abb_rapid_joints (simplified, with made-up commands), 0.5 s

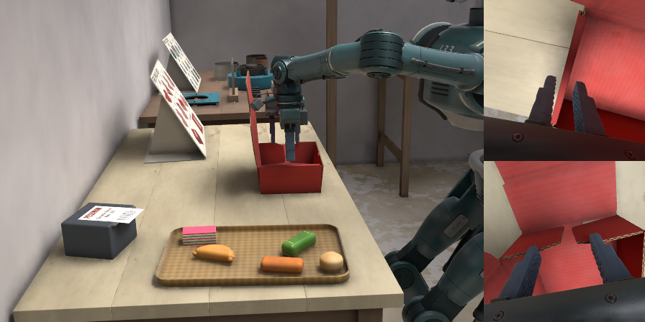R joints 81 28 -78 86 -99 97 -33, 512 -118 85, 1 0 -100, -100 1 -1, 58. L joints 106 20 -112 82 -76 83 -123, 512 108 102, 0 13 -99, -2 -99 -13, 21. Torso joints 322. Base. Camera 604 1553 538, 2 -96 -30, -100 -1 -4
T_ROB_R: MoveAbsJ [80.9,27.9,-77.8,86.0,-99.1,96.9,-32.7], v10, fine, tool0;
T_ROB_R: g_MoveTo 58.3;
T_ROB_L: MoveAbsJ [106.0,19.9,-112.1,82.2,-76.5,82.6,-123.2], v10, fine, tool0;
T_ROB_L: g_MoveTo 21.4;
Set_torso [322.4];
Set_base [0.0,0.0,0.0];

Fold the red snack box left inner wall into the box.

T_ROB_R: MoveAbsJ [80.4,27.8,-78.2,85.6,-99.2,96.6,-33.0], v10, fine, tool0;
T_ROB_R: g_MoveTo 59.0;
T_ROB_L: g_MoveTo 13.8;
Set_base [0.1,0.0,0.0];
